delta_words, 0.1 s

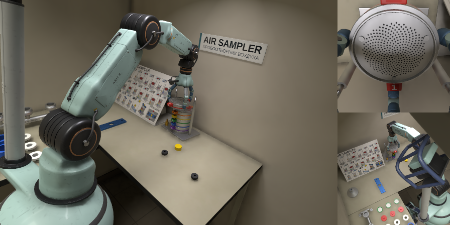R 107 397 971, -1 100 0, -18 0 98, 111, tips 0 -64 147, 56 32 148, -54 31 148. Base. Camera 586, 4 43 90, 99 -10 0

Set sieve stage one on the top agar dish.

R up 1 away 1 tipaway 0 close 15t500515500i480487501m520489500 B500500500
